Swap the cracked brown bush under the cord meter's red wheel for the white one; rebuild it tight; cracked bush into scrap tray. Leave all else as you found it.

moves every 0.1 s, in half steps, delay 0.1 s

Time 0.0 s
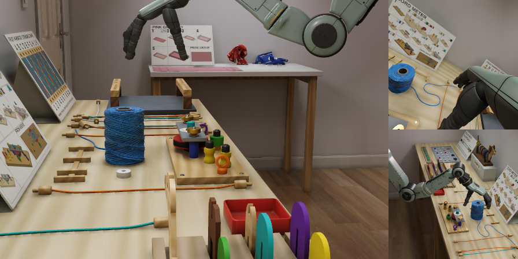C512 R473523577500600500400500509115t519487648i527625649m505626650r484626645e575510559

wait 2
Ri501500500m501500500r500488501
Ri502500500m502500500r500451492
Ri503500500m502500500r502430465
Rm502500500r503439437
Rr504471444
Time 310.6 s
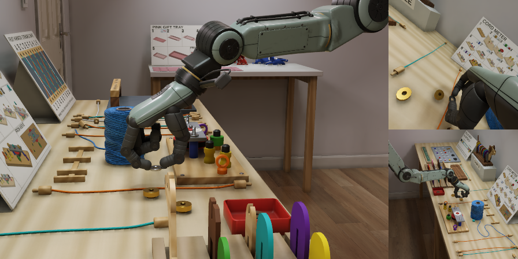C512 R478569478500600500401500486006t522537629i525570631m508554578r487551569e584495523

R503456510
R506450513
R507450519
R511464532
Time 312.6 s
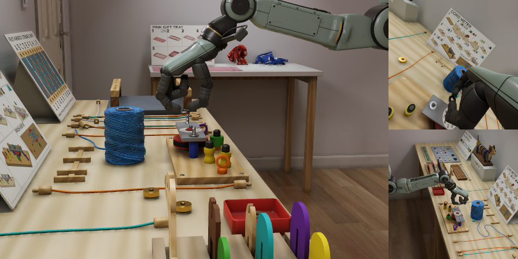C512 R491552533500600500401500489006t522537629i525570631m508554578r487551569e606505543

R505500561
R503502562
R502504560
R503506555
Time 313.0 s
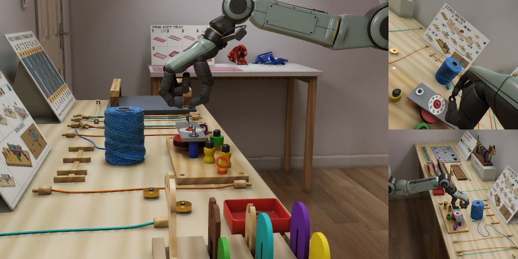C512 R492553545500600500401500489006t522537629i525570631m508554578r487551569e606505546

R503508549
R502510537
R501516527t501504499i500496498
R499518519502500501500
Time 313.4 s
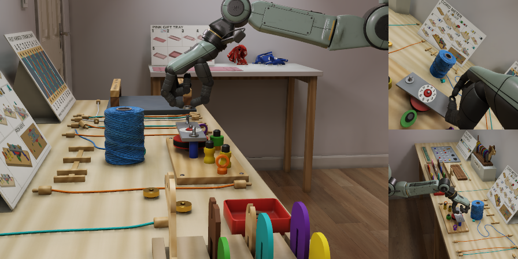C512 R492555556500600500401500489006t522537629i525570631m508554578r487551569e606505548

R500516515
R502510508
hold
R500500500
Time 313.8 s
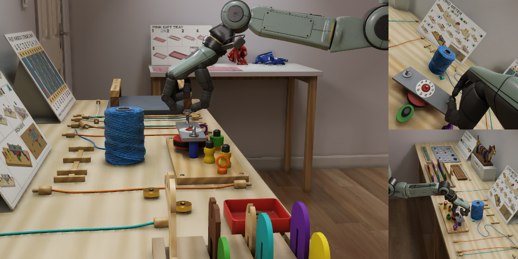C512 R492558559499600501401500489006t522537629i524570631m508554578r487551569e606505549

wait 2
R500502500
R500504500
R501506502
R499506502
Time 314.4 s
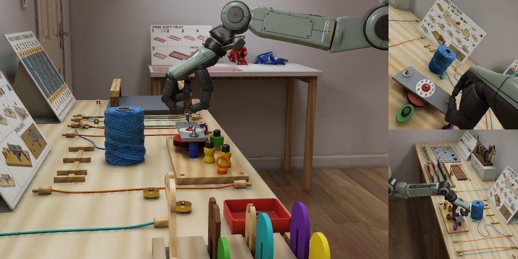C512 R492559559499600501401499489006t522537629i524570631m508554578r487551569e606505549

R501506502
R500508500
R500508500
R500506500
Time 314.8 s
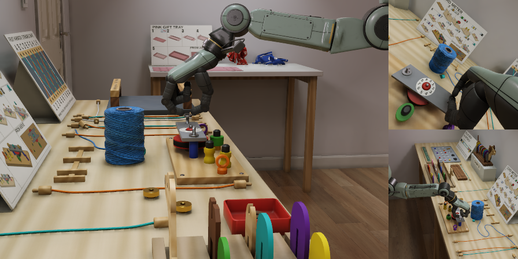C512 R492560559500600501401500489006t522537629i524570631m508554578r487551569e606505549

R500506500
hold
R500502500
hold
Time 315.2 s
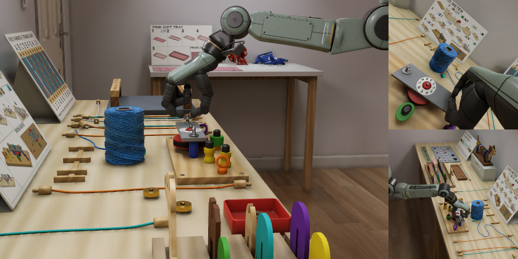C512 R492561559499600501401500489006t522537629i524570631m508554578r487551569e606505549

hold
hold
R501502502
R500504500
R500506500
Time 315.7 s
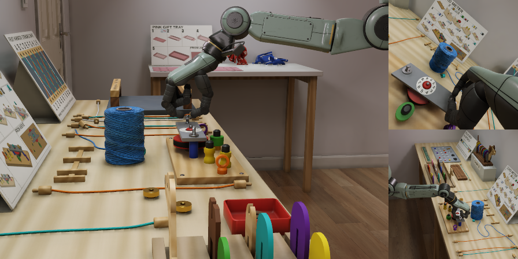C512 R492562559499600501401499489006t523537629i524570631m508554578r487551569e606505549

R500508500
R500508500
R500506500
R502506499
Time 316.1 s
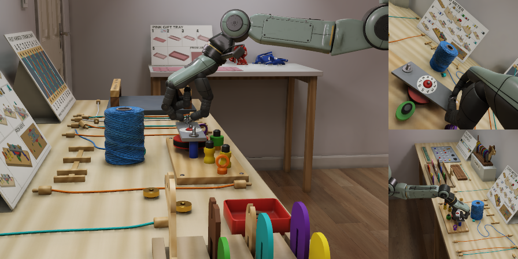C512 R492563559500600501401500489006t523537629i524570631m508554578r487551569e606505549

R502506499
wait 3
Rt500502499i500498499
Rt501500500i500499500
Rt500499500i500501500
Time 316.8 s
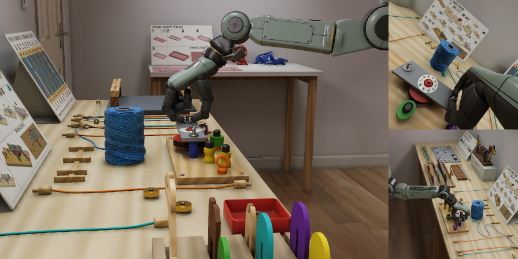C512 R493564559499600501401499489006t523537629i524570631m508554578r487551569e606505549

hold
Rt500498500i500502500
Rt499496500i499506500m500499505r500499504
Rt500494499i499509499m500500507r500499506
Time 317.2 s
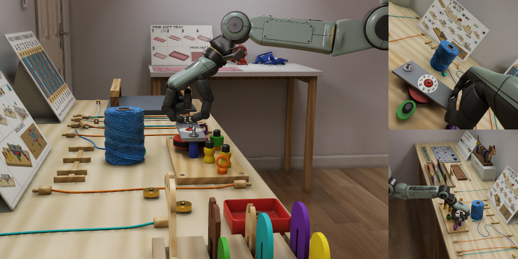C512 R493564559499600501401500489008t523536629i524571631m508554578r487551569e606505549

Rm500500507r500498508
Rt500499500m500500506r500499506
Rt500501500m500499504r500499504
Rm500499503r500500502
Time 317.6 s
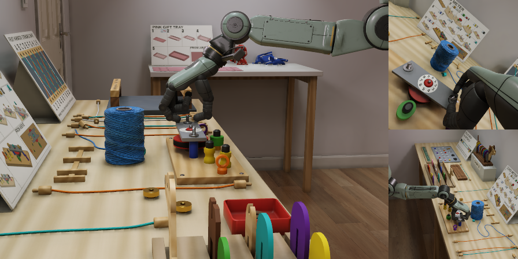C512 R493564559499600501401500489017t523531629i523580630m508553586r487549577e606505549

hold
Rm500500501r500500501
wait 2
R500492500
R500484500
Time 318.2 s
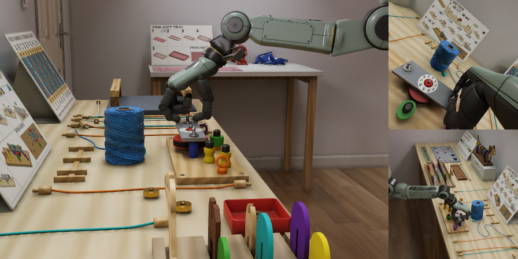C512 R493564559499600501401500489015t522532629i523580630m508552589r487548580e606505549

R500476500
R500470500
R502464493
R506462486499496498500
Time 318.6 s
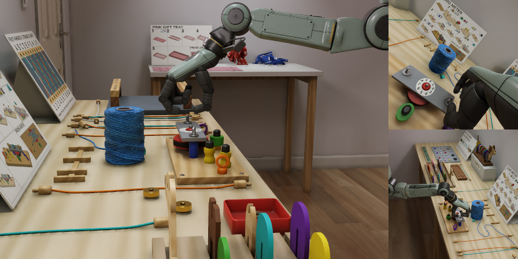C512 R493559559499600501401499489015t522532629i523580630m508552589r487548580e607505549

R509470481499494498500
R511478478500494500500
R509484481
R506488486500496500500
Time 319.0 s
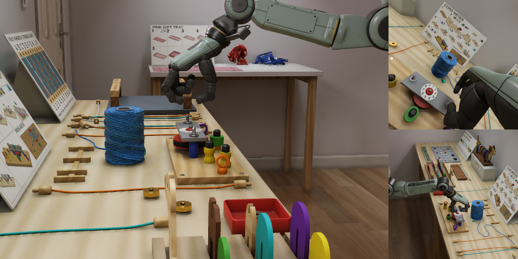C512 R495552555499600501401500485015t522532629i523580630m508552589r487548580e608506548

hold
hold
R500500500
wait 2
Rt500497505i499505507m500500505
Rt500486515i500519517m499504525
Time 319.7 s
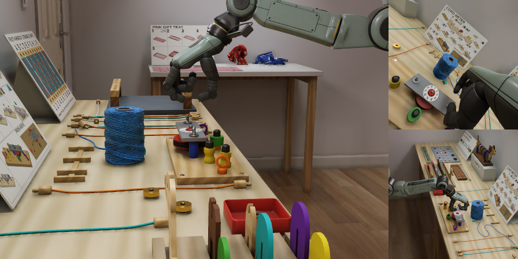C512 R495551553499600501401500484015t522532629i523580630m508552589r487548580e608506548

Rt502468520i503534519m498529550
Rt499464514i505536511m499557552
Rt497471505i507525502m500567534
Ri506511498m502543510
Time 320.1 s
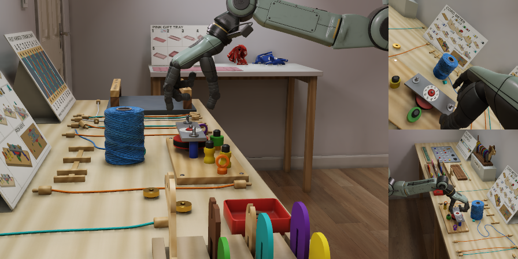C512 R495551553500600501401500484074t523503649i525615651m506577639r487548580e608506548

Rt498493498i504503499m502523500
Rm501508499
hold
hold
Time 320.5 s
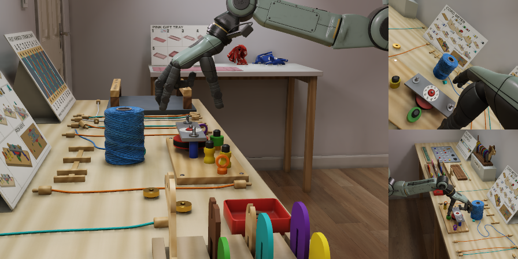C512 R495551553499600501401500484115t520488648i531625649m508625649r487548580e608506548

hold
hold
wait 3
R501500489500496500500t500506501i500496501m500498500
R502500477500494500500t500510501i500492501m500494500
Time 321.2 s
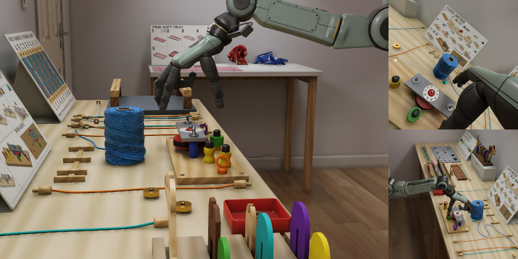C512 R495551553499600501401500484115t520487647i531625649m508626649r487548580e608506548

R503498466500490500500t500512501i500490500m500491500
R503496460498488501500t500512500i500490500m500490500
R504498453498486501500t500511500i500490500m500489500
R503500445500484500500t499511500i500490500m500489500
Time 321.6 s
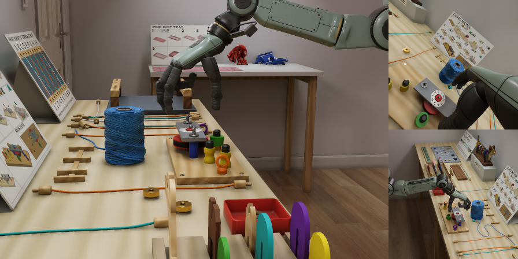C512 R496550545499600500403499476093t520502648i531613650m508615649r487548580e609506547

R505498434500480500500t499511500i500489500m500489500
R504496426500478500500t500511500i500489500m500489500
R504496424499478498500t500511500i500489500m500489500
R502496425498478499500t500511500i500489500m500489500
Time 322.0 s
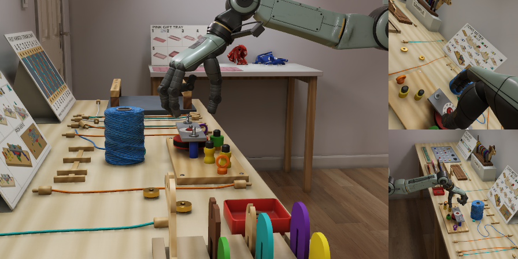C512 R497550530499600501408500461066t519515648i531599650m508601649r487548580e608506545

R498498426498476501500t500509500i500489500m500489500
R498504426498476501500t500508500i500495500m500489500
R496506426498476501500t500501500i500495500m500496500
R494506427498474501500t500501500i500497500m500496500
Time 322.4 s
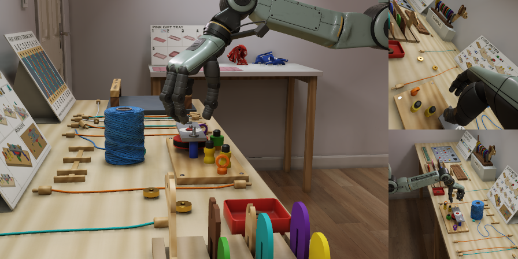C512 R497550513499600501417500445043t519526648i531588650m508588649r487548580e605505542

R494508427500474500500i500499500m500499500
R494506427500476500500t501509499i499496499m500495499r500500498
R496506426498476501500t500501500i500499500m500499500r500500501
R496506424498476501500t500505500i500497500m500498500r500500499
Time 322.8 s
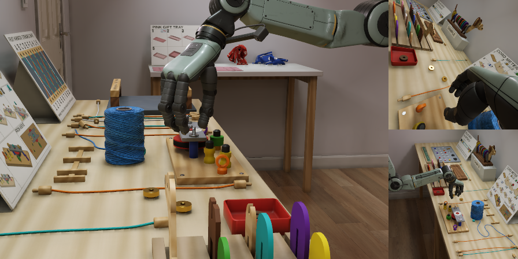C512 R495552496499600501429500430036t520529648i530584649m508584649r487548579e598503538

R496508424498476499500t500497501i501501501m500501501r500500501
R494506427498476499500i500501500
R494504427498476501500
R494504427498476501500t500499500
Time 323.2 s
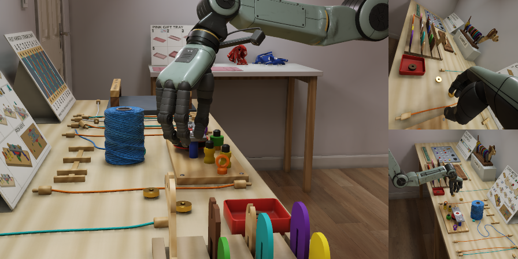C512 R494553479500600500444500417038t520528649i531584650m508585650r487548579e590500533

R495510429498476501500
R495516431498478501500
R496526435500484500500
R496534441500488500500
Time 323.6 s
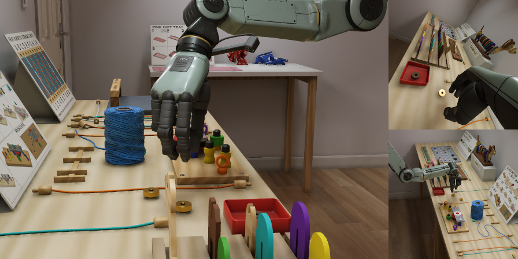C512 R493557463500600500459500409038t520527649i531585650m508585650r487548580e582494526

R494538450498490501500
R494538462499492502500
R496538478499496502500
R497536490
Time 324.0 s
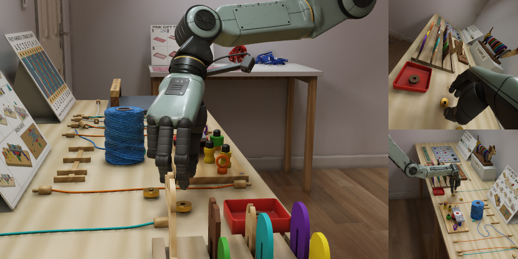C512 R492565453500600501466500406038t520527649i531585650m508585650r487548580e574488519

R499532496
R502524499
R502512501
hold
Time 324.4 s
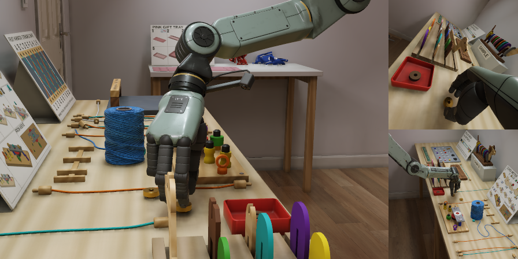C512 R492571452500600500466500406038t520527649i531585650m508585650r487548580e571486517

R500500500
hold
hold
R500504500
R500506500
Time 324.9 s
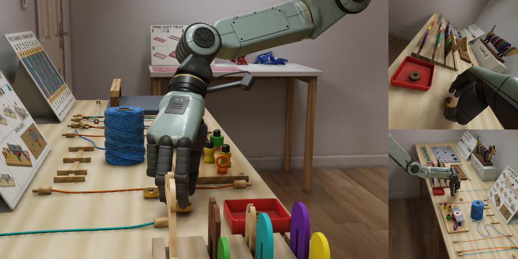C512 R492572452499600500466500406038t520527649i531585650m508585650r487548580e571486517

R499508498
R499512498
R500514500
R500514500
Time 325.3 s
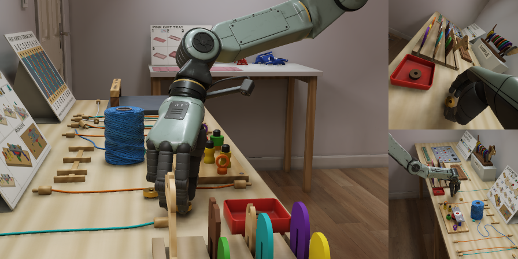C512 R492574452499600500466500406038t520527649i531585650m508585650r487548580e570485516

R500512500
R500508500
hold
hold
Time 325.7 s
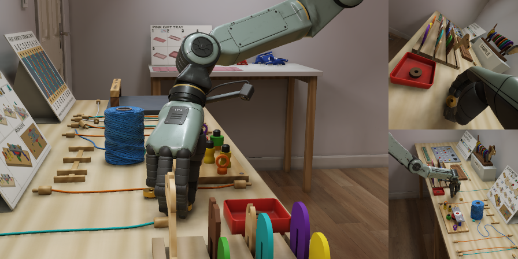C512 R492576452499600500466500406039t520527649i531585650m508585650r487548580e569483515

Rt499502500i500499500m500498500
Rt499506500i500496500m500495500
Rt499509500i500492500m500491500
Rt499512500i500490500m500495500
Rt500506500i500496500m500495500
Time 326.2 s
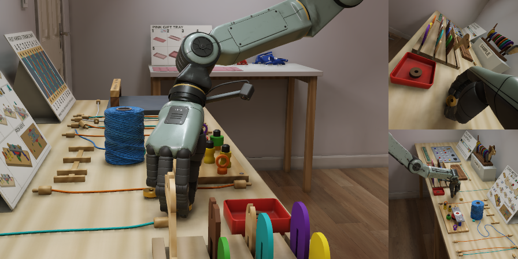C512 R492576452499600500466500406032t520529649i531581650m508580650r487548580e568483515

Rt500506499i500496500m500496500
Ri500499499m500498499
Rt501511497i499496499m500497498r500500497
Rt501517495i499495498m500494497r500500496
Rt501517495i499494498
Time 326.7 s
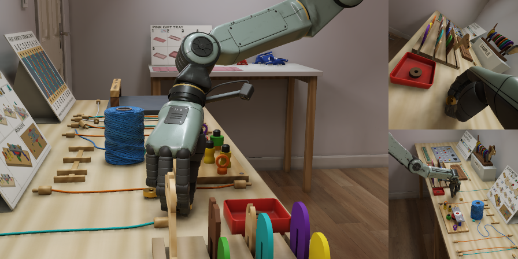C512 R492576452499600500466500406023t519534649i531575649m508576650r487548579e568483515

Rm500493498r500500497
Ri499493498r500500497
Rm500493497r500500497
Rr500501497
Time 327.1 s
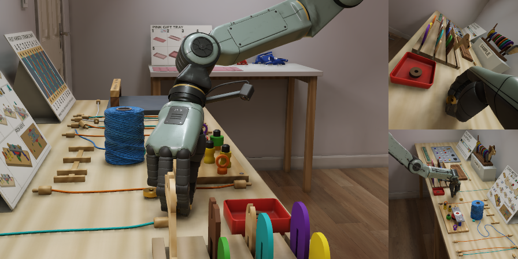C512 R492576452499600500466500406021t519536648i531575649m508576650r487548574e568483515

Rr500501497
Rt502517495i499493498m500492497r500501497
R502494499t502518495i499492498m500491497r500501497
R500484500
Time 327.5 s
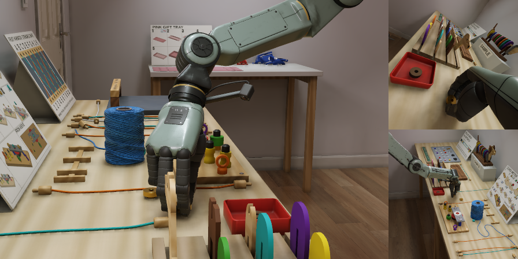C512 R492576452499600500466500406020t519536648i531575649m508576649r487549571e568483515

R499472498r500501498
R500462500r500502498
R502458508500498500500
R500454515500496500500
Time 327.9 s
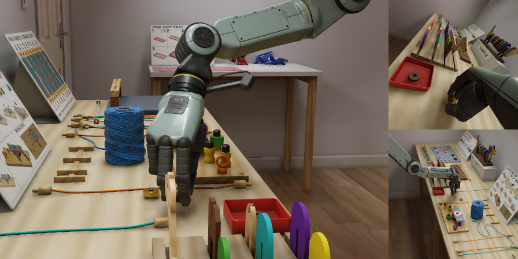C512 R492570451499600500466500406020t519536648i531575650m508576650r487551568e572486517

R502454529499492498500
R501452541499490498500
R503452547500490500500
R503450547500488500500
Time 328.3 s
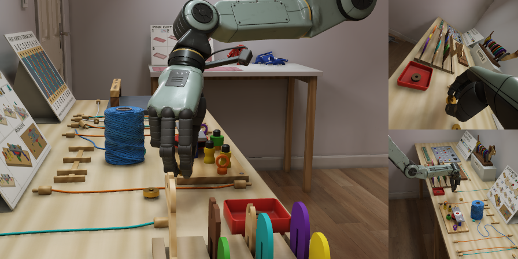C512 R492560457499600499471499404020t519536648i531575650m508576650r487552567e575490521

R504460551501482498500
R501472556501476498500
R500486560501472498500
R502494566501468498500
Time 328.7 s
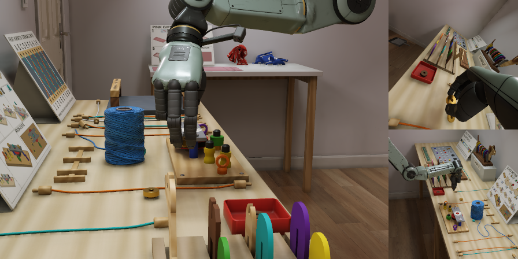C512 R493551469499600499484499401020t519537648i531575650m508576650r487552567e575491527

R504496567499466498500
R504496567499466498500
R502494566502466499500
R500494566502466499500
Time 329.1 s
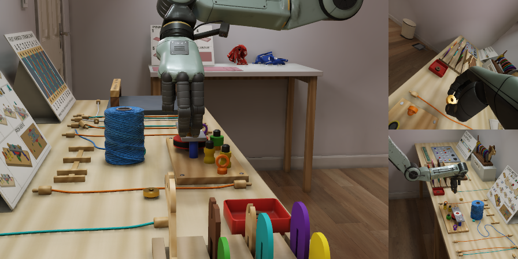C512 R494550481499600499506499400020t519537648i531575650m508576650r487552567e570489532

R502496566501466498500
R504498567501466498500
R507498571501466498500
R507498571500466500500
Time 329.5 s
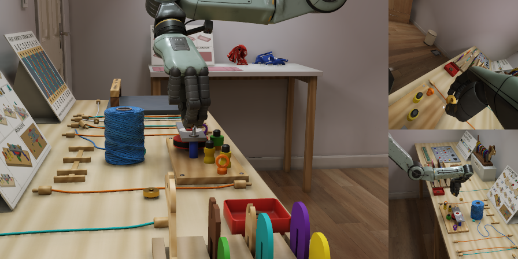C512 R495549498499600499534499406020t519537648i531575650m508576650r487552567e565485536

R507498569500466500500
R506498565502468499500
R506502559501472498500
R504508551501478498500
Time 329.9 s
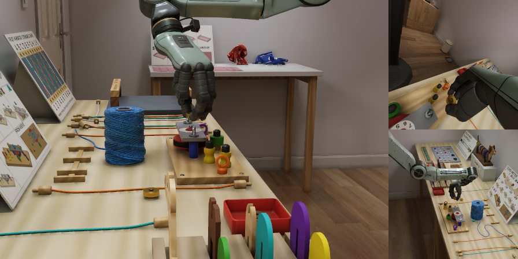C512 R496548513499600499557499418020t519537648i531575650m508576650r487552567e560481541

R502512539502484499500m499490496
R501516527502488499500
R500518515
R500518506500498500500
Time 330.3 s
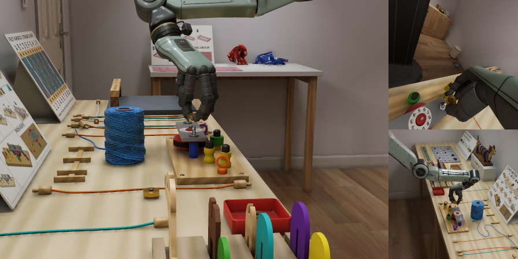C512 R497551522500600499568499426020t519537648i531575650m508576650r487552567e557478543

R501512502
hold
hold
R500500500
R500502500
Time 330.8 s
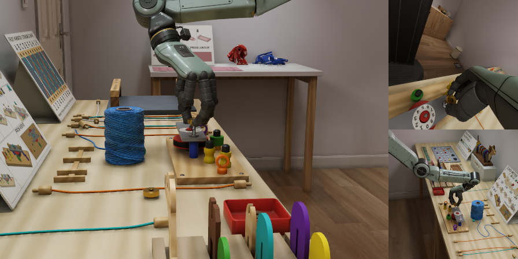C512 R497554523500600499568499427020t519537648i531575650m508576650r487552567e556477543

R498504501
R498504501
R500504500
R500506500
